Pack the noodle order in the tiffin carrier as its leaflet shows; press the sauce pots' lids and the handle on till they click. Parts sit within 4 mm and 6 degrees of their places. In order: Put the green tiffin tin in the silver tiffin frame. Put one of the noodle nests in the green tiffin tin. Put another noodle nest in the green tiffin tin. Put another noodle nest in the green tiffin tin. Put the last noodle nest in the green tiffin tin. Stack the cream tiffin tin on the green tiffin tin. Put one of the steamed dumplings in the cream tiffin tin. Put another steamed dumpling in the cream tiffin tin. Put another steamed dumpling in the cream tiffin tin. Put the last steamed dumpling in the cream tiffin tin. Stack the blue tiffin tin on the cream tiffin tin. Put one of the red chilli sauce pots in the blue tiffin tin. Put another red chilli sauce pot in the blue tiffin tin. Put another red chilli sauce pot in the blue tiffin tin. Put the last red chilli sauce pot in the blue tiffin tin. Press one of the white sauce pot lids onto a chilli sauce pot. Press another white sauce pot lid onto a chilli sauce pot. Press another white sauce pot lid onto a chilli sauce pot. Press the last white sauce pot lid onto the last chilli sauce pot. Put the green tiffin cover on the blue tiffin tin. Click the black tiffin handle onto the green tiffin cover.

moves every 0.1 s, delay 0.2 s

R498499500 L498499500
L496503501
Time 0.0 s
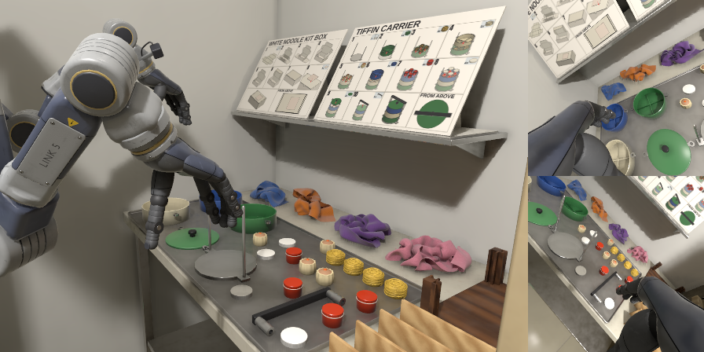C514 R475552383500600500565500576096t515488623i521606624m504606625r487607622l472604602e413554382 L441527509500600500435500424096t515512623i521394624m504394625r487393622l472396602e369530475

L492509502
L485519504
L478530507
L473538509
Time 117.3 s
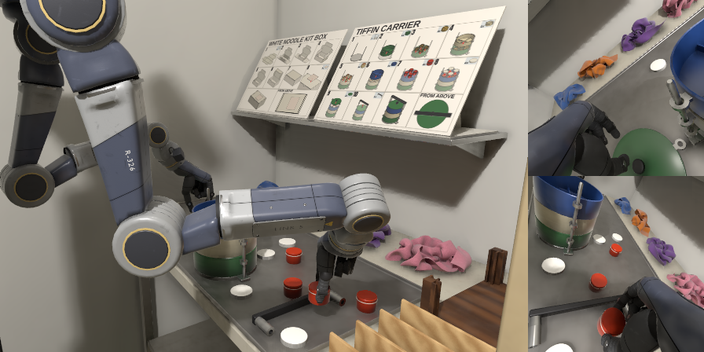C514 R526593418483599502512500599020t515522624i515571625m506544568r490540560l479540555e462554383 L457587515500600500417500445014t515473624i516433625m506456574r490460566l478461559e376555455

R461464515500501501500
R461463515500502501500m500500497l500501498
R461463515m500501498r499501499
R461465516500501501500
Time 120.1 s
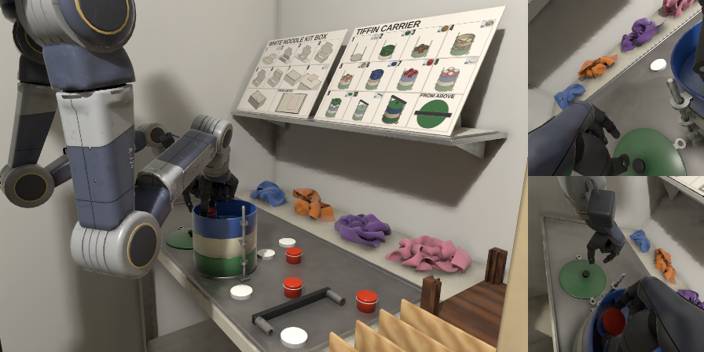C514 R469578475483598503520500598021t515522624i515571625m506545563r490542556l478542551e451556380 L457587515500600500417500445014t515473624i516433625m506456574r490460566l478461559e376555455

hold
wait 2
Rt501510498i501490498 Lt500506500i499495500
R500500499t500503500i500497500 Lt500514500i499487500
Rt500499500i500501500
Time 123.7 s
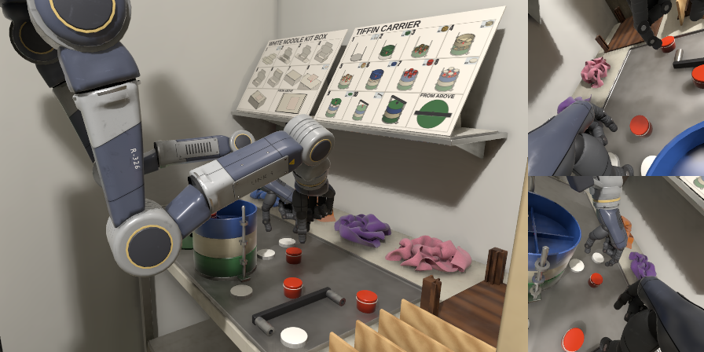C514 R526578443500600500525500597028t515517624i515577625m506543574r490540566l478539560e460555383 L516593487499600500402499519035t515487624i515419625m506456575r490460566l478461559e417550474

R538523477499502496500 L504501493500503499500
R535521478499502496500
R526515484499501496500
R516509490
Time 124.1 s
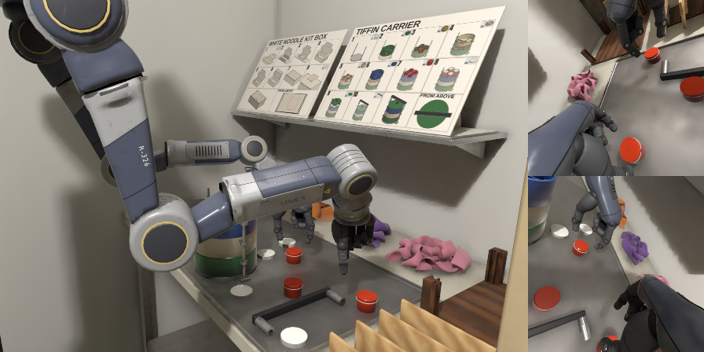C514 R545590432505600498528500596028t515517624i515577625m506543574r490540566l478539560e467553384 L521595479500600501404500529035t515487624i515419625m506456575r490460566l478461559e422548474

R507503495
hold
hold
hold
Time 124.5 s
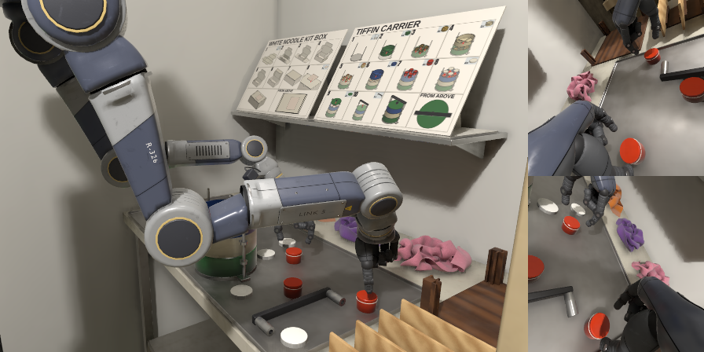C514 R554595426508600498528500596028t515517624i515577625m506543574r490540566l478539560e471552385 L522595479500600500404500529035t515487624i515419625m506456575r490460566l478461559e421548474

hold
hold
R498499501
hold
hold
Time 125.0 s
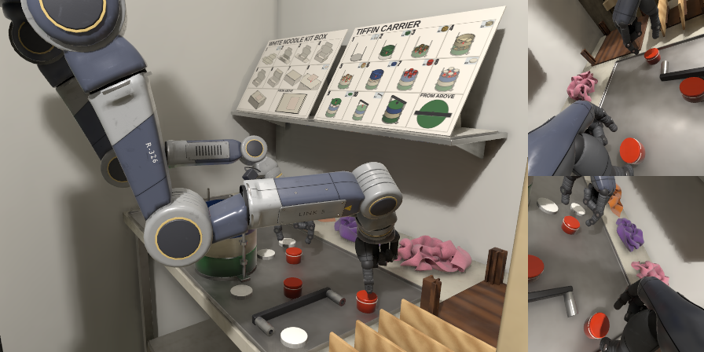C514 R554595426508600498528500596028t515517624i515577625m506543574r490540566l478539560e471552385 L521595479500600500404500529035t515487624i515419625m506456575r490460566l478461559e421548474

hold
L499504499
L499510499
L499516499
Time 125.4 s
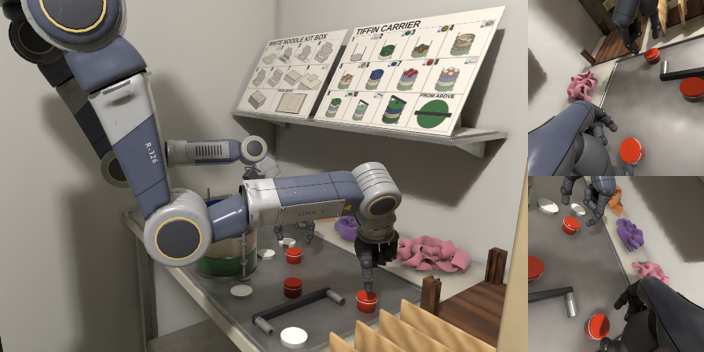C514 R553595427508600498528500596028t515517624i515577625m506543574r490540566l478539560e471552385 L521595479500600500404500529035t515487624i515419625m506456575r490460566l478461559e421548474

L499519499
L499516500
L498510500
L498504500
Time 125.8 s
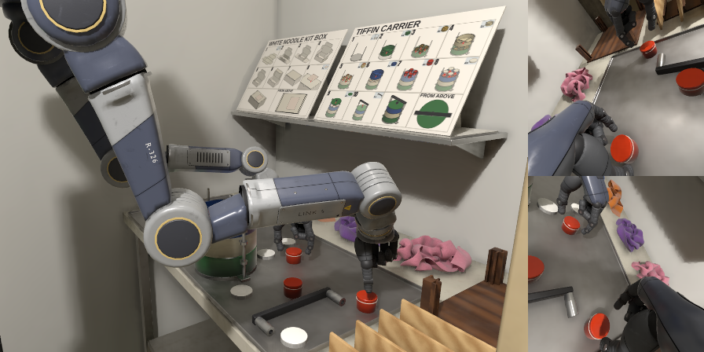C514 R553595427508600498528500596028t515517624i515577625m506543574r490540566l478539560e471552385 L522603478500600500404500529035t515487624i515419625m506456575r490460566l478461559e421548473

hold
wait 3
L499498500
hold
hold
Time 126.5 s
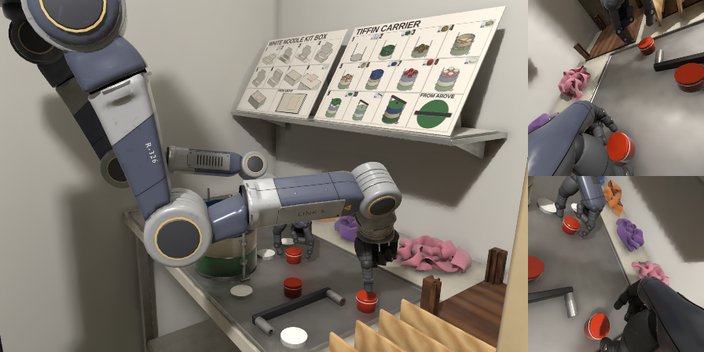C514 R553595427508600498528500596028t515517624i515577625m506543574r490540566l478539560e471552385 L521604479500600500404500529035t515487624i515419625m506456575r490460566l478461559e421548473

hold
L499500500t500494500i500505500
hold
L499500500i500505500
Lt500496500i500505500
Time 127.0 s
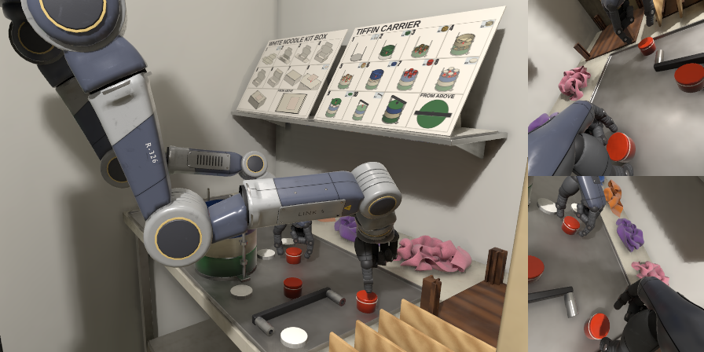C514 R553595427508600498528500596028t515517624i515577625m506543574r490540566l478539560e471552385 L521604479500600500404500529031t515485624i515422625m506456575r490460566l478461559e421548473

Lt500496500i500505500
Li500504500
Lt500496500i500504500
Lt500497500i500503500
Lt500492499i501508499m500500497r500500498l501500498
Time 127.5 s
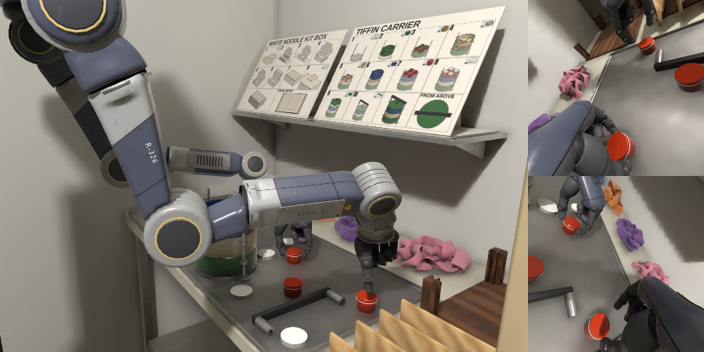C514 R553595427508600498528500596028t515517624i515577625m506543574r490540566l478539560e471552385 L521604479500600500404500529022t515479625i515428625m506456574r490460566l478461559e421548473

L499499500t501487497i502513497r500500497
L498494500t501486497i502513497m500500497r500500497l501500497
L496486501t501485497i502515497m500500497r500500497
L491474501500499500500m500500497r500500497l501500498
L486464501m500500497r500500497l500500498
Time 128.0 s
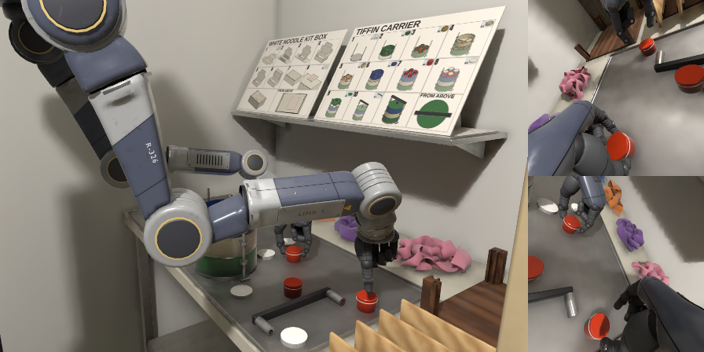C514 R553595427508600498528500596028t515517624i515577625m506543574r490540566l478539560e471552385 L521603479500600500404500529020t515478624i516429625m506456571r490460563l479461557e421548473

L481457502500498500500m500500497r500500497l500500498
L479454503
L477453503500498501500m500500497r500499497l500499498
L477453503499498501500
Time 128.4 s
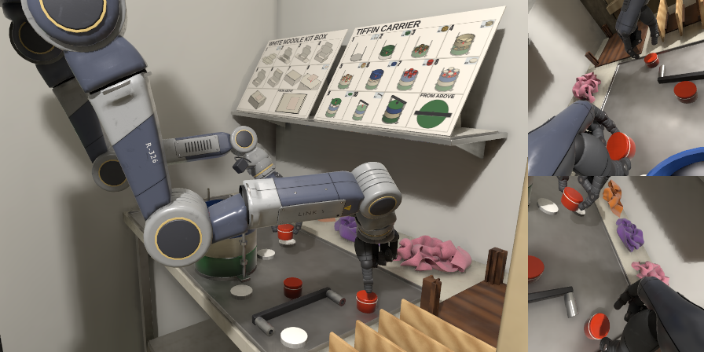C514 R553595427508600498528500596028t515517624i515577625m506543574r490540566l478539560e471552385 L515586479501600500404500527020t515478624i516429626m506456567r490460560l479461554e417551473

L476455503499498501500t502485497m500500497l500499498
L475460503m500499498r500499499
L469473504500498500500
L463489505
